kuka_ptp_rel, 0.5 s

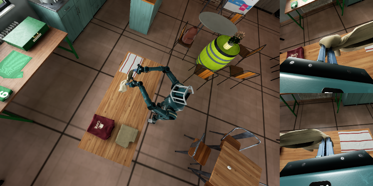R joints 116 21 -102 58 -98 63 -149, 718 -161 1329, 74 0 -68, 12 -98 13, 3. L joints 117 7 -106 49 85 -63 17, 719 65 1327, 74 0 -67, -33 -87 -37, 8. Torso joints 505. Base. Camera 519 678 2724, 0 -37 -93, -92 -37 15

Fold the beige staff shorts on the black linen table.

R: PTP_REL {A1 -2.71, A2 1.66, A3 -1.34, A4 3.46, A5 -1.58, A6 -2.03, A7 2.62}
R: GRIP(2.4)
L: PTP_REL {A1 -1.92, A2 0.67, A3 -2.64, A4 2.91, A5 0.10, A6 1.97, A7 2.57}
L: GRIP(4.9)
